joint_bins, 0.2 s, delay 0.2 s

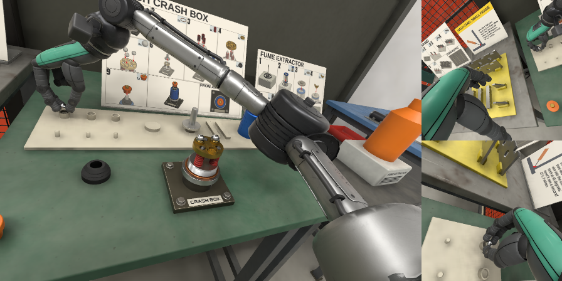R joints 119 36 -79 72 99 -68 -15, 705 -116 36, 0 0 -100, 63 77 0, 6, tips 15 35 124, 24 56 125, 6 57 125, -10 41 61, -21 40 55. L joints 149 33 -64 99 92 -115 66, 469 83 285, 0 0 -100, -100 0 0, 96, tips 15 12 123, 21 -106 124, 4 -106 125, -13 -107 122, -28 -104 102. Torso joints 59. Base. Head -42 14. Camera 255 -63 267, 56 -65 -51, -61 -74 27

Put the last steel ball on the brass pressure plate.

128 128 128 128 128 128 128 0 128 128 128 128 128 128 128 128 128 128 128 128 128 128 128 128 128 128 128 128 128 128 255 128 128 128 128 128 128 128 128 128 128 128 128 128 128 128 128 128 128 128 128 128
